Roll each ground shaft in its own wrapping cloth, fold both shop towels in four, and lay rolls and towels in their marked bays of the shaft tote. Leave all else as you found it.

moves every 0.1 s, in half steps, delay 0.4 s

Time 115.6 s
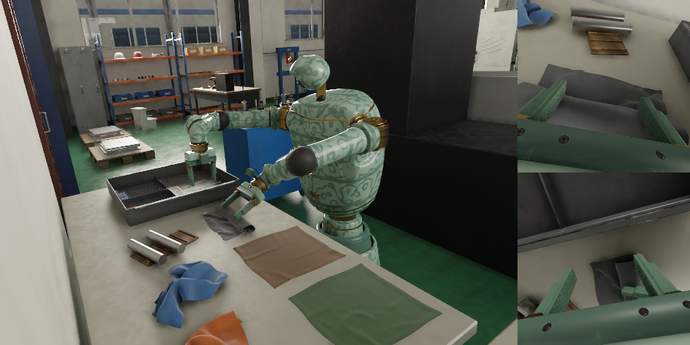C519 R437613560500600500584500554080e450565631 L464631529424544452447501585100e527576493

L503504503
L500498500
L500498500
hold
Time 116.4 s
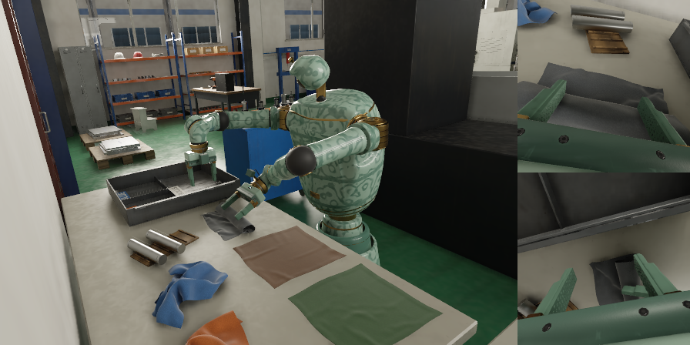C519 R437613560500600500584500554080e450565631 L464632529424544452447502585100e527575494

L501500502
L501502502
L495504498
L489506494
L486508491
L486508491
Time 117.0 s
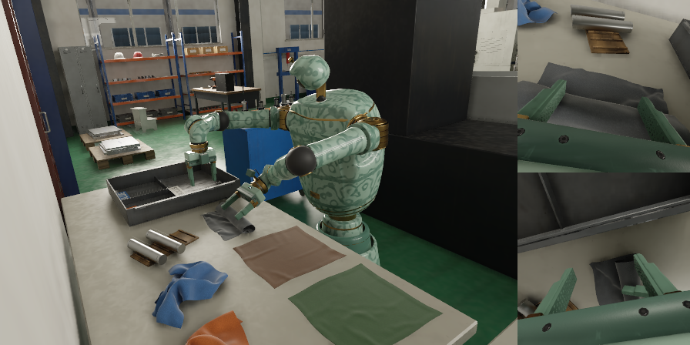C519 R437613560500600500584500554080e450565631 L464632529424544452447502585100e527575494

L488508490
L488510490
L486510491
L486510492
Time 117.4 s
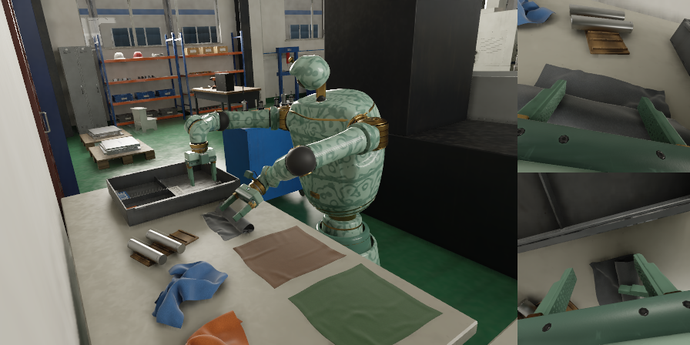C519 R437613560500600500584500554080e450565631 L462633528424544451447502585100e527575494

L488510490
L488510490
L486510491
L486512491
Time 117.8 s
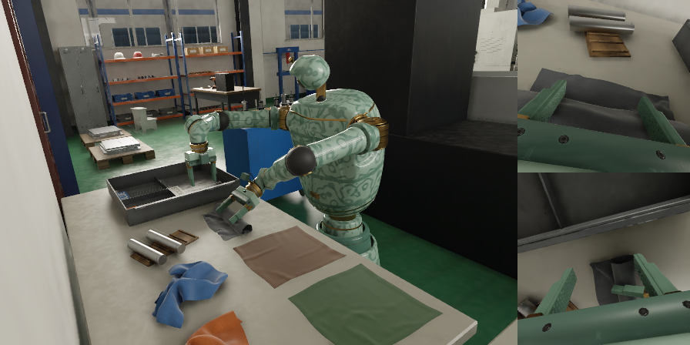C519 R437613560500600500584500554080e450565631 L458634526424544451447502585100e527575494

L485512489
L486510491
L488510490
L488510490
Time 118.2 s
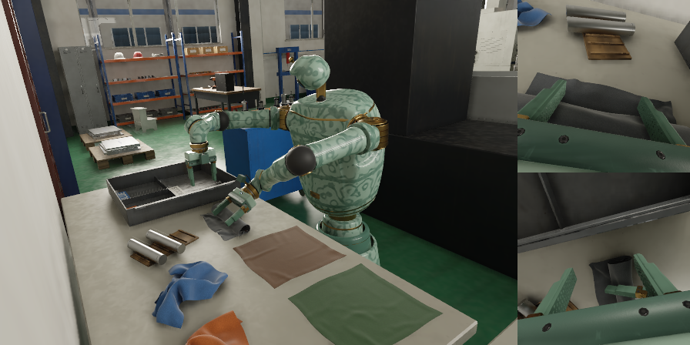C519 R438613560500600500584500554080e450565631 L455635524424544451447502585100e526575494

L485512489
L485512489
L485510489
L488510490
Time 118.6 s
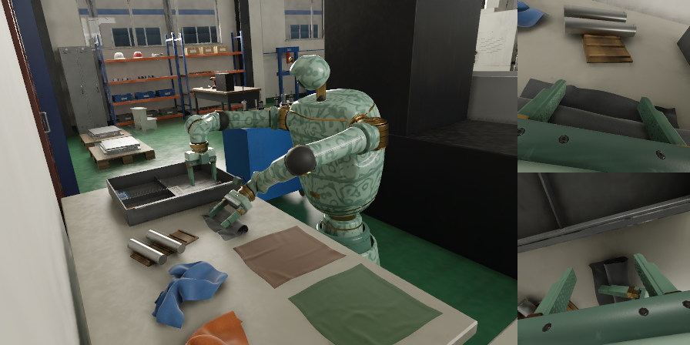C519 R438613560500600500584500554080e450565631 L452636522424544451447502585100e526575494

L486510491
L488510490
L493510492
hold
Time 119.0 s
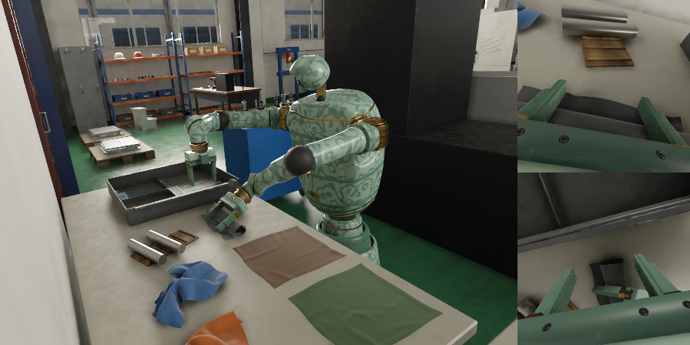C519 R437613560500600500584500554080e450565631 L448637519425544451447502585100e526575495

hold
L503506501
L500500500500500500500
hold
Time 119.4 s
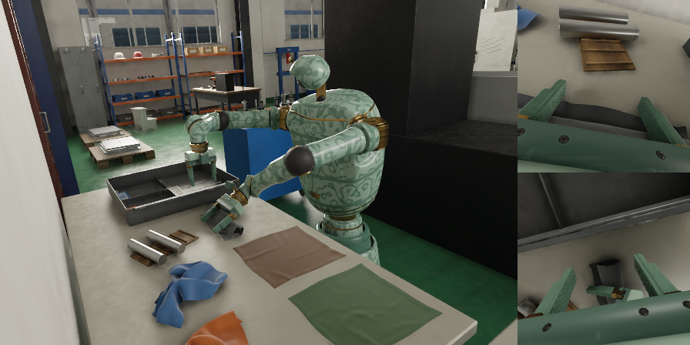C519 R437613560500600500584500554080e450565631 L445638518425544451447502585100e526576495

L502502499501500504500
L499502498
L499500498
L499498498
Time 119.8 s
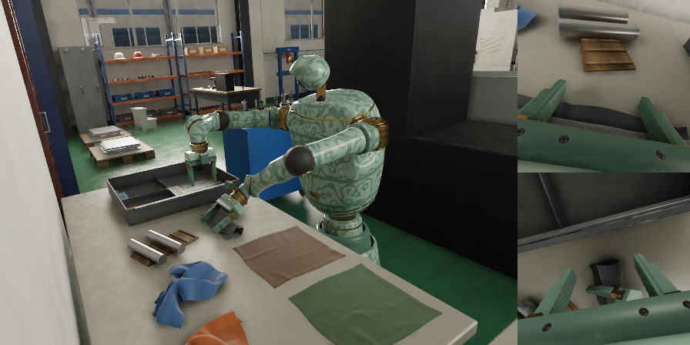C519 R437613560500600500584500554080e450565631 L445638517425545452447503585100e526576495

L499494496
L499490498
L500484500
L511478506
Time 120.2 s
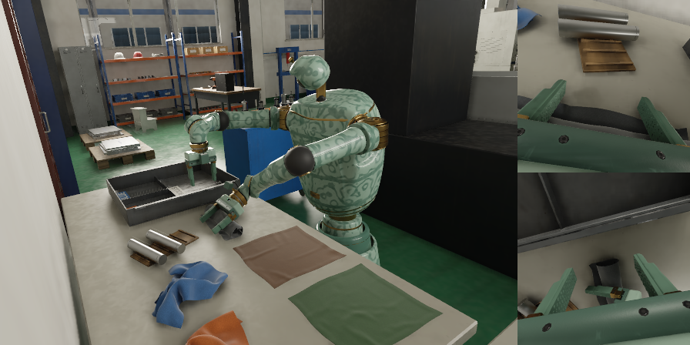C519 R437613560500600500584500554080e450565631 L445638517424544452447502585100e526576495

L525474514
L536472522
L540472525
L537478524
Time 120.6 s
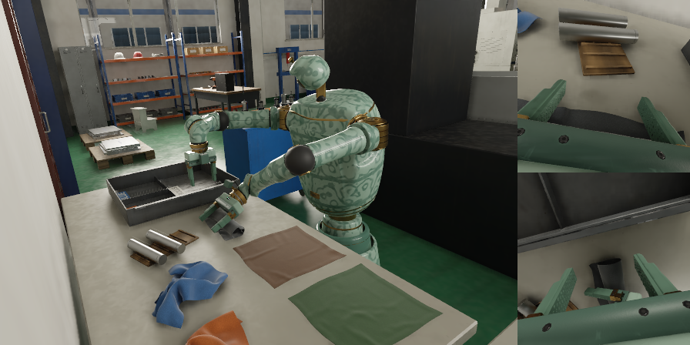C519 R437613560500600500584500554080e450565631 L445636517424544452447501585100e526575495

L531484518
L519490510
hold
L501498502
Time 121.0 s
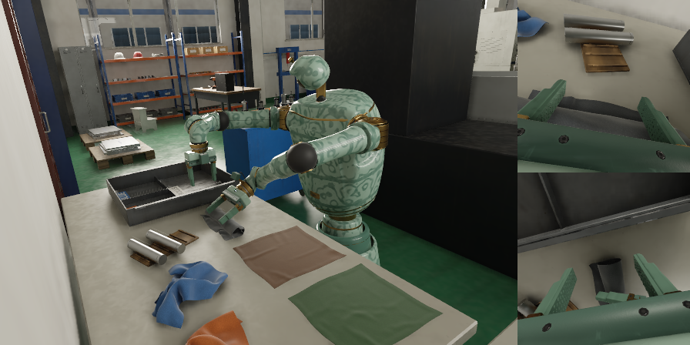C519 R437613560500600500584500554080e450565631 L452630521424544452447501585100e527572492

hold
hold
hold
L503502501
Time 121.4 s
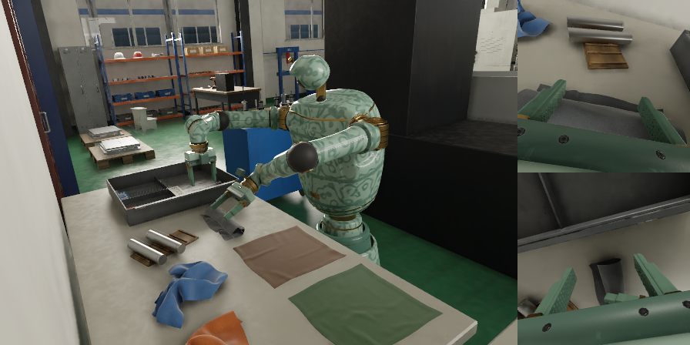C519 R437613560500600500584500554080e450565631 L455628523424544452447501585100e528572492

L503506503
L503508503
L503506503
L505506502e497498503
L503506503
L503504503
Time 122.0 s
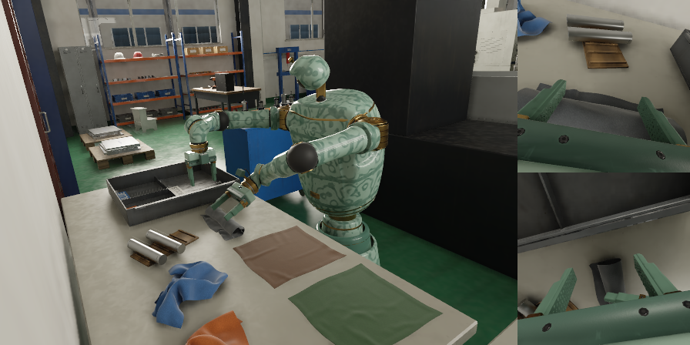C519 R437613560500600500584500554080e450565631 L455629523424544452447501585100e528573492

L503502501
L503502501
L503504501
L503504503
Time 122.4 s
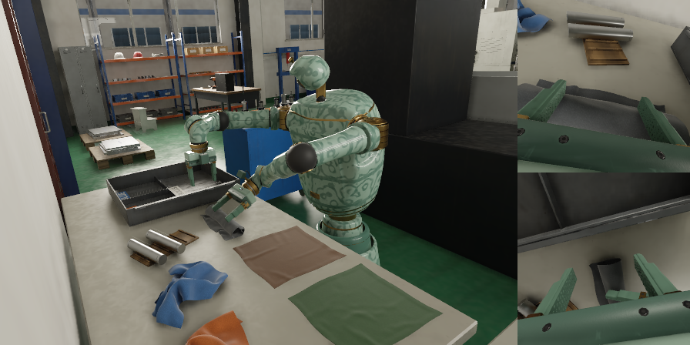C519 R437613560500600500584500554080e450565631 L456631524424544452447501585100e527573493

L500498500
L500498500
hold
hold
